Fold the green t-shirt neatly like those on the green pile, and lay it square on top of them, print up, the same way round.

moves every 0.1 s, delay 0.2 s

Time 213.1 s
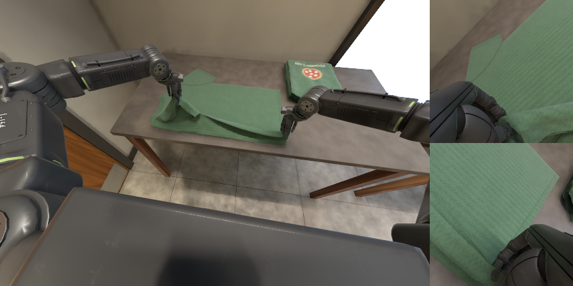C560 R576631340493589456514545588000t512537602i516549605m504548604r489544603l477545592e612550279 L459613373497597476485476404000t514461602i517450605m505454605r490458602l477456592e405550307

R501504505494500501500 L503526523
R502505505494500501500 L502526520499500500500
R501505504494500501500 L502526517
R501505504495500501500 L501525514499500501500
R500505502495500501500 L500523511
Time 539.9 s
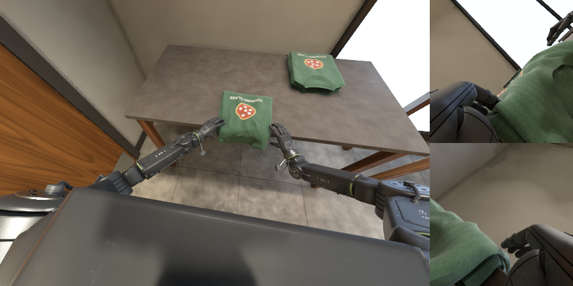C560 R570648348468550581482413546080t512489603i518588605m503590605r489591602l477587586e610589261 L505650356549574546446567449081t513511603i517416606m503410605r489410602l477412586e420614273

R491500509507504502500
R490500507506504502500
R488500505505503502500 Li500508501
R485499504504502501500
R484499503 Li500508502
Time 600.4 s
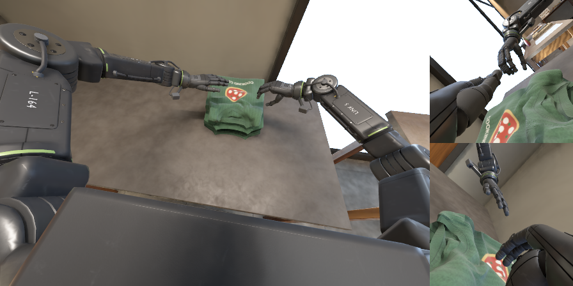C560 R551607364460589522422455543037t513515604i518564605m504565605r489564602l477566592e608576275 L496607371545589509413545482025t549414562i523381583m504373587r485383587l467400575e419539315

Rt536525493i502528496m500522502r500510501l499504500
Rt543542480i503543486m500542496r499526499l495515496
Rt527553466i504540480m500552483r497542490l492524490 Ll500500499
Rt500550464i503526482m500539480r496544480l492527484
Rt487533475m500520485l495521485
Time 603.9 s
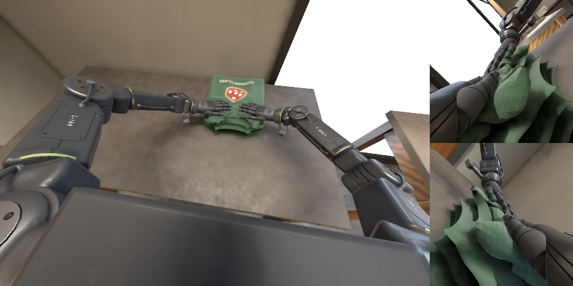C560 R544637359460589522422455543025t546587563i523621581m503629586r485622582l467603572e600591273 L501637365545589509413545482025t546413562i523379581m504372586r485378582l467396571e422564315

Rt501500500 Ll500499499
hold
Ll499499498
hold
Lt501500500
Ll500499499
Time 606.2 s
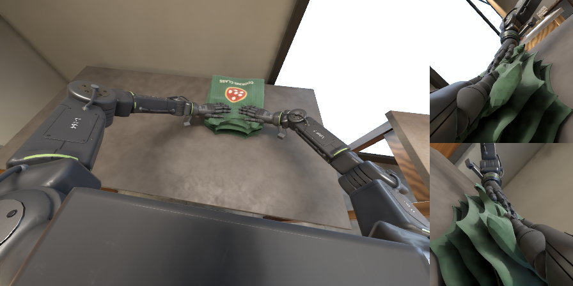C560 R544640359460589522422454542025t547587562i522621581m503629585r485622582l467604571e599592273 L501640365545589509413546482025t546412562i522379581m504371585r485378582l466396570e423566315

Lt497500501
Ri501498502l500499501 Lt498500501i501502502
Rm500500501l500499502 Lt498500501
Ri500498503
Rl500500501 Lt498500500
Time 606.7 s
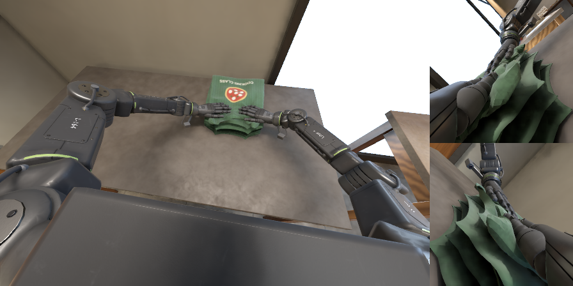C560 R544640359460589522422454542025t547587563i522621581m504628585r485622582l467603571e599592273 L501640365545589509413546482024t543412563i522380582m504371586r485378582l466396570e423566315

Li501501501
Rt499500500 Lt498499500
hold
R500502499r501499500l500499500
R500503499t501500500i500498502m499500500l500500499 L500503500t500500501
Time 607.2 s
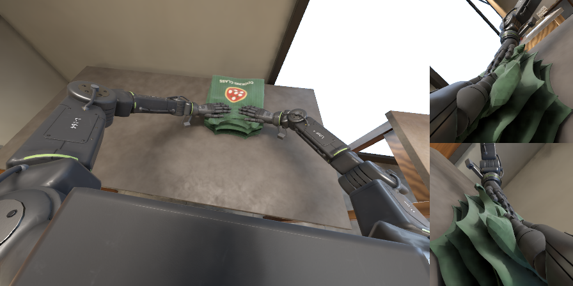C560 R544640359460589522422454542025t547587563i523621582m504629586r485622582l466603572e599592273 L501640365545589509413546482024t542412562i523380582m504371586r485378582l466396570e423566315

R500504499l500500499 L500504500t501501500
R500504499i500498501r500499501 L500505499i500501500
R500504499l500499501
Lt498500501
Rt501499501r500498502l500499502 L500503500i500501502
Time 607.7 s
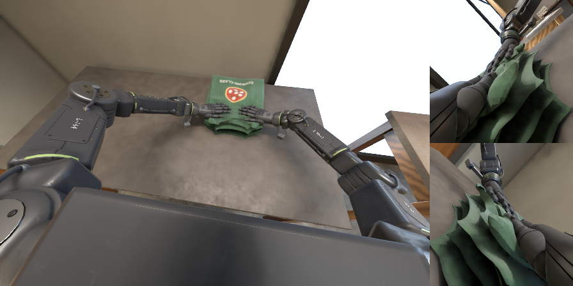C560 R544640359460589522422454542024t547588562i522620582m503629585r486621581l466604570e599592273 L501640365545589509413546482024t543412562i523380581m504371586r485378582l466396570e423567315

Rm500499501
Rt500499501r500498503
Lr500501500
Ri500499502r500499502l501499502
Ll500501500
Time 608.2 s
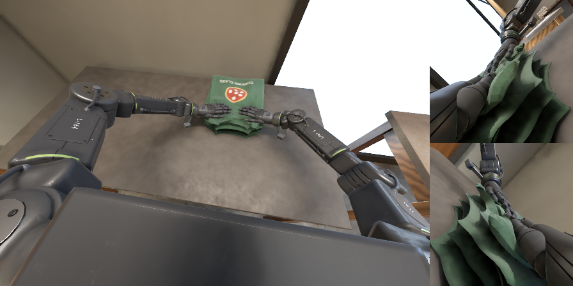C560 R544640359460589522422454542024t547587562i522620581m503629585r485621582l466604571e599593273 L501641365545589509413546482024t542411562i523379581m504371585r485378582l466396570e423567315

Rm501499501
Rl501498502 Lm500501500r500501501l500502501
Lt499500502i500502502
Rr500499501l500499501 Lr500501502l500502502
Rl500499500 Lt500501501
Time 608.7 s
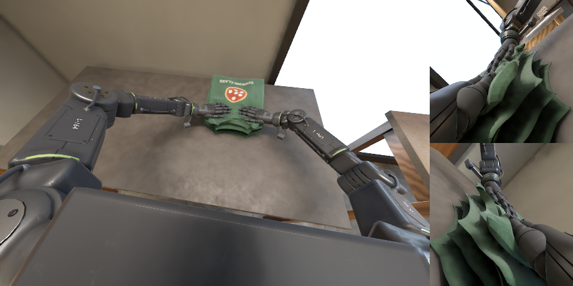C560 R544640359460589523422454542025t546587563i523620582m504629586r485621582l467603572e599593273 L501641365545589509413546482024t542411562i523379581m504371585r485379581l466397571e423567315

Lt500501501i500501502m500501502r500500501l501502502
Ri500499501 Lt501501501
hold
Rl501499502 Ll500501502
Lt499501500i500501501
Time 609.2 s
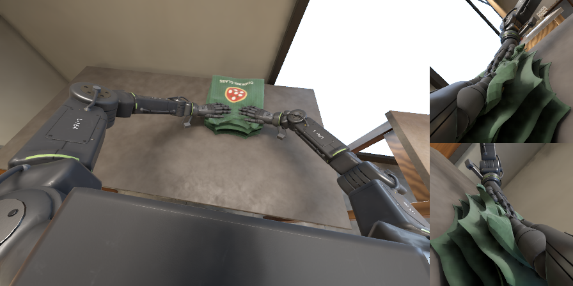C560 R544640359460589522422454542025t546587563i523620582m504629585r485622582l466603571e599593273 L501641365545589509413546482024t543412563i523379581m504371585r485378582l467398572e423567315

R500502499 L500502499
R500497499m500500501l500499501 L500497499l500499500
R500491499l500499501 L500491499i500502502l500499499
R500485499t499500500 L499485499t501500501
R499480499t498501500m499500500r499500501 L499480499i500501501m499500500
R499476498t500501500i500501500m500501498r500501500l500501500 L499477499t502499500i500499499m500499499r500500499l500501501
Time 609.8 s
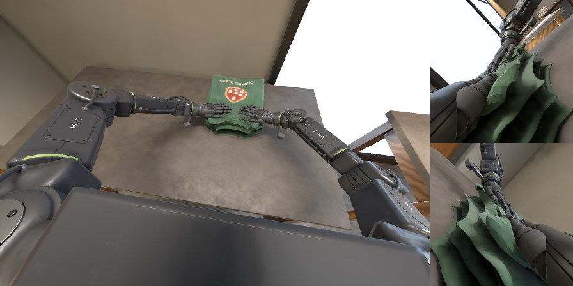C560 R544639359460589522422454542025t547587563i523620582m504629585r485621582l467603572e600592272 L501639365545589509413546482024t542413562i522380582m504372586r485378582l467397572e423566315

R500475498i500501499l500501499 L500475498t503500499l499498497
R501475499r500501498 L500475498i500499499
R501477500t501500500m500501498 L499475499
R502479499m500501499r500501498 L497477500t501500500l500498497
R505479499m500502497 L495478501
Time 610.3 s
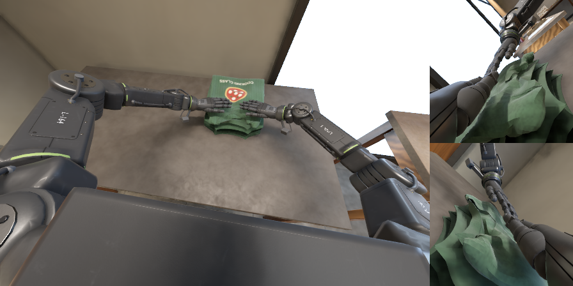C560 R544630358460589522422455543024t546587563i523620582m504628587r485621583l467603572e604587272 L501630364545589509413545482024t545412562i523380582m504371586r485379582l467399575e419559314

R509480497t501500500 L491480501
R514480497t499500500 L486481501
R517482496r500502497 L481483501t501500500
R520484496t499500500m500502497 L479484501
R521486496 L478487502
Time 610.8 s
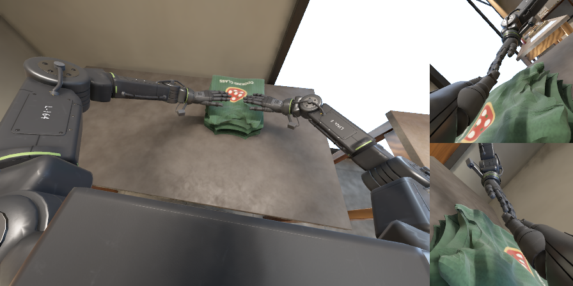C560 R547621358460589522422455543024t548587563i523620581m504627588r485620585l467603571e608583271 L498621365545589509413545482025t547413562i523380582m504371586r485379581l467399574e416551314

R521488496t499501500 L478489503
R519490496 L480491502t499500500
R517492496t500501500 L483492502
R510495497t501500500 L489495500
R505498498t498501500 Lt498499500
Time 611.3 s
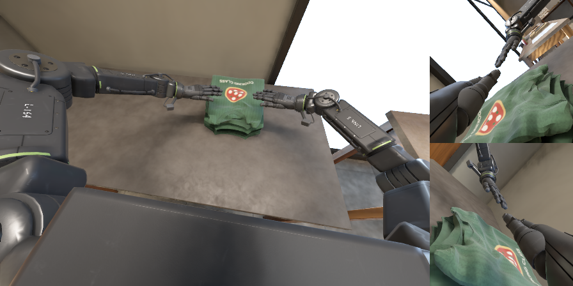C560 R556615357460589522422455543023t547587563i523620581m504627588r486619585l467603571e612579268 L489615366545589509413546482025t548413562i523380582m504371586r485379581l467399574e410547311

Rt496501500
hold
Rt501499500 Lt501501500
R500499497t503499500 L500499498500501500500t501500500
R500500493500499499500 L499500494500501501500
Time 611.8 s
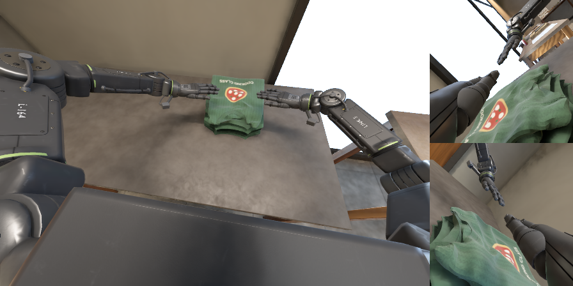C560 R559614356460589522422455543023t544588562i523620581m504627588r486619585l467603571e613579267 L486614367545589509413545482024t546412562i523380582m504371586r485379581l467399574e409546310

R500502489499498499500 L497502490500502502500
R500505485499498498500 L495505486500502502500e494501496
R500507483499497498500 L494507484500503502500l500501500e492505495
R501509482499497497500 L493509483499503503500e492505495
R501511482498496497500 L493511483499503504500l499498497
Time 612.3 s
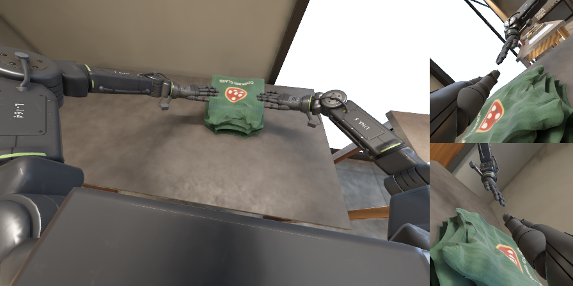C560 R559615353461590521420456542024t547587562i523620581m504627588r486620585l467603571e614578265 L485615364543590508412544484025t547413562i523380582m504371586r485379581l467398574e408545309

R501513483498496497500 L495514483499504504500
R501515484498496497500 L497516484499504504500
R500516486498496497500 L498517487500504504500
R498517488498497497500 L498518489500504503500l500498497e502511501
R498518491499497497500 L498519492500503502500e502514501
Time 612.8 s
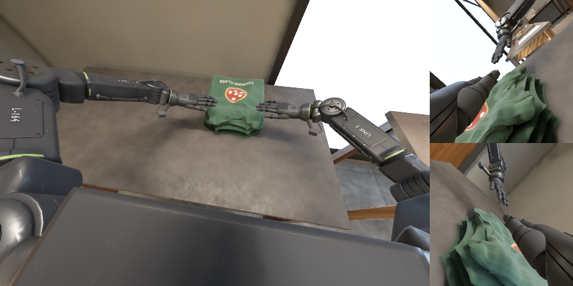C560 R560621346464592517416460538024t547587562i523620581m504627588r486620585l467603571e616579262 L483621357539592505409539488025t547413562i523380582m504371586r485379581l467399574e405548308

R498519493 L499520494
R498519495 L500520496
R498520496 L500520496500500501500
R498519498 L500518497
R499517498 L500516497
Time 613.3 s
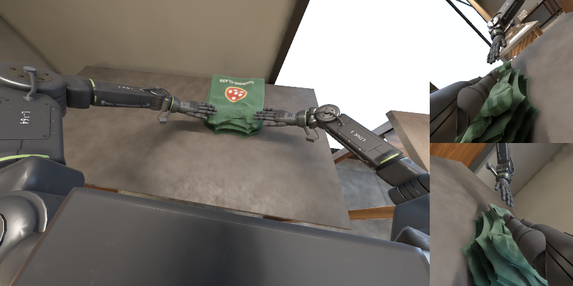C560 R560628342467593514414464536024t547587562i523620581m504627588r486620585l467603571e616581261 L482629354536593503407536491025t547413562i523380582m504371586r485379581l467399574e406552308

R500512499 L500511498
R501507499 L499507499
R502504499 L498505499
R504504498 L496505500
R505504498 L495505501l499498497
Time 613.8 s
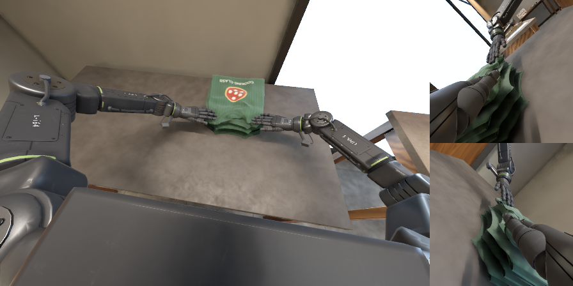C560 R559635342467593514414464535024t547587562i523620581m504627588r486620585l467603571e614584261 L482635353536593503407536491025t547413562i523380582m504371586r485378581l467399574e407556308

R506504499 L495505502l499497496
R506504499 L495504502
R506503500r499503497 L494503502r500500501l500500498
R507502500r499503496 L494502502l500500498
R506502500m500503496r499502496 L494502503l500499497
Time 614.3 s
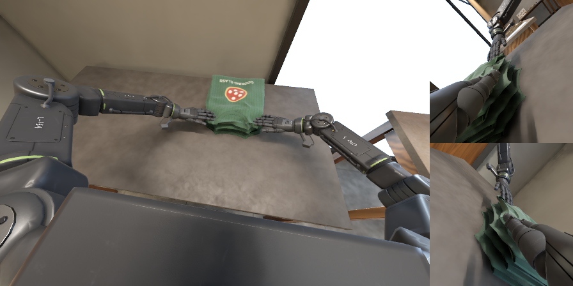C560 R561637342467593514414464535024t547587562i523620581m504627588r486620584l467603571e613584261 L481638354536593503407536491025t547413562i523380582m504371585r485378581l467397573e407558308

R505501500r499501498 L495502503m500501501l500499497
R504501500m500503495r500499501 L495501503r500502502l499498497
Rm500502496 Ll500501500
R501500499m499502496 Lr499502502l499499498
Rm499502495 Lm499501502
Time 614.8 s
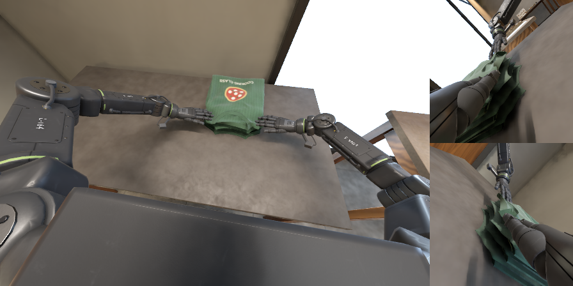C560 R564638342467593514414464535024t547587562i523621581m504628587r485623580l467603571e613585261 L478638355536593504407536491025t547413562i523379582m504371585r486378581l467398574e407559308

Rm499502495
Rm500503494 Lm499502502
Rm500502497r500499501 Ll500498497
R500498499m500501498e497496502 L500499499
R500492500 L500493499m500501500
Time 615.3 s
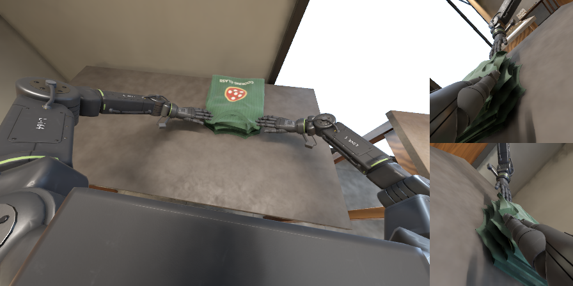C560 R564638342467593514414464535025t547587562i523621581m504629585r485622581l467603571e613585261 L478638356536593504407536491025t547413562i523379582m504371586r486378582l467399574e407559308

R500486500m500501498 L500487499
R500481499m500501499 L500481499
R500477498 L500477499m500499500
R500476498 L500475499r500499499
R500476499m500502498 L499475499m500499500
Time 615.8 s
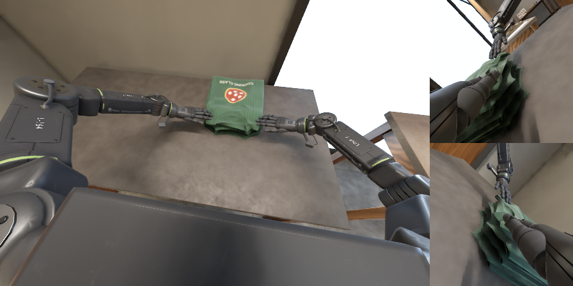C560 R565636342467593514414464535024t547587562i523621581m504628587r485621582l467603571e614584260 L478637355536593504407536491024t547413562i523380582m503373586r485379583l467399574e407558308

R501476499500502501500 L498476499500498498500
R502477498501504502500 L497477498500496497500
R505478496502507503500 L493477497500494497500m500499498
R508479493502507504500 L489477496501493496500
R513479490502508504500 L484478495501492496500
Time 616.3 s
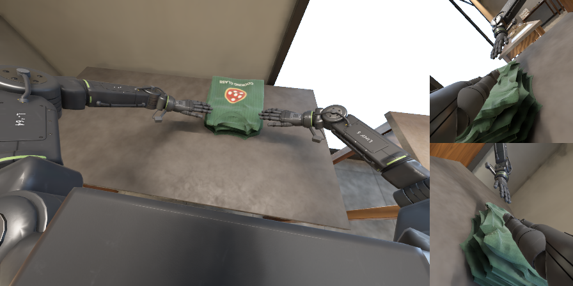C560 R565626342467593515415463537025t547587562i523620581m504630585r485621582l467603571e617579259 L477626355537593504408537489025t547413562i523380582m503371586r485378582l467399574e403551306

R517480489502508504500 L481479494501492496500m500499498
R519481488502508503500 L479480494501492496500m500499499
R519482488502508504500 L479482493501492496500m500498498
R518484487502508504500 L480483493501492496500m500498497
R517486488502509504500 L481485492500492496500m500498497e479503475
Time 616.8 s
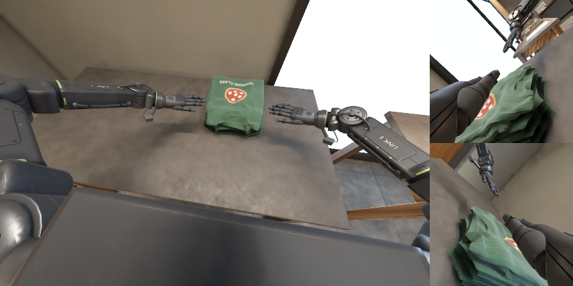C560 R571617339464591522422458546025t547587562i523620581m504630585r485621582l467603571e623574250 L471617354541591511412542479024t547413562i523380582m503372588r485378582l467399574e394547297

R515488487503510504500 L483486491501490495500e480505473
R513489487503511504500 L484488489502489495500m500499498
R511489485503511503500 L486488488502489495500l500501500
R509490484503511503500 L487490487502489496500
R507491484503510503500 L488491487502489496500l500498497
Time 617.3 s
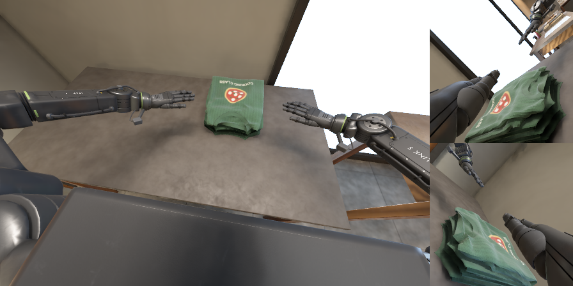C560 R578611334462587531432451555025t547587562i523620581m504630585r485621582l467603571e627568239 L463610351545587519419548467024t547413562i523380582m503372587r485378582l467398574e384548285

R505492484504510504500 L489492487502490496500
R504493484503509503500 L490493488502491496500
R504495485503509503500 L491494489502491496500
R504496486502508502500 L492496489502492497500l499498497
R504497488502507502500 L493497490501493498500
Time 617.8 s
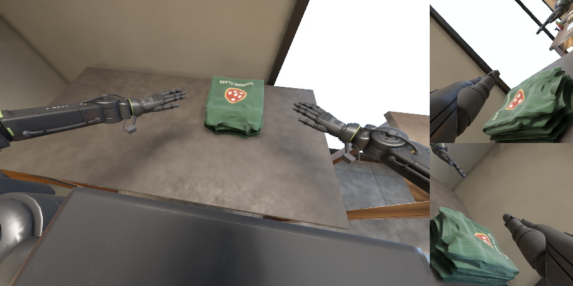C560 R581606328464584541444445563025t547587562i523620581m504630585r485621582l467603571e630561229 L458606346546584529428554456024t547413562i523380582m503373589r485378582l467399575e378551273

L495498493
hold
hold
hold
hold
